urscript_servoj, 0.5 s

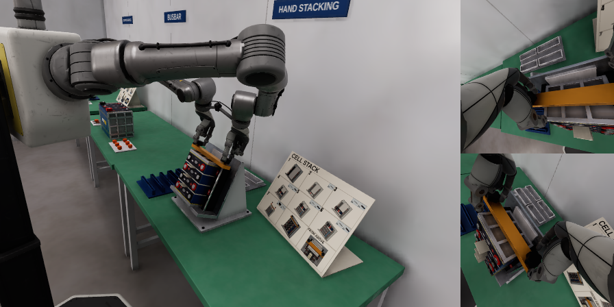R joints 78 82 -100 103 -80 42 -157, 523 -319 279, -39 11 -91, 91 22 -36, 30, tips 13 19 134, 16 83 135, 7 47 80, -11 43 71. L joints 89 10 -85 90 74 -93 106, 551 -147 290, -39 12 -92, -91 -22 35, 35, tips 13 -18 134, 17 -92 136, 7 -47 80, -11 -43 72. Torso joints 882. Base. Camera -228 -895 682, 74 56 -38, 62 -78 7
servoj([1.3579, 1.4381, -1.7452, 1.7957, -1.4049, 0.7256, -2.7483]) # right
rq_move(181) # right
set_thumb([0.013, 0.019, 0.134]) # right
set_index([0.016, 0.083, 0.135]) # right
set_middle([0.007, 0.047, 0.080]) # right
set_ring([-0.011, 0.043, 0.071]) # right
servoj([1.5465, 0.1749, -1.4909, 1.5721, 1.2930, -1.6164, 1.8558]) # left
rq_move(168) # left
set_thumb([0.013, -0.018, 0.134]) # left
set_index([0.017, -0.092, 0.136]) # left
set_middle([0.007, -0.047, 0.080]) # left
set_ring([-0.011, -0.043, 0.072]) # left
set_torso([0.882])
set_base([0.000, 0.000, 0.0000])

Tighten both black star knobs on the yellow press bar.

servoj([1.3580, 1.4318, -1.7453, 1.7891, -1.4030, 0.7275, -2.7485]) # right
set_ring([-0.011, 0.044, 0.070]) # right
servoj([1.5293, 0.2661, -1.4853, 1.6922, 1.2883, -1.6333, 1.8763]) # left
rq_move(189) # left
set_thumb([0.013, -0.017, 0.134]) # left
set_index([0.017, -0.076, 0.135]) # left
set_ring([-0.011, -0.043, 0.071]) # left
set_base([0.000, 0.000, 0.0001])
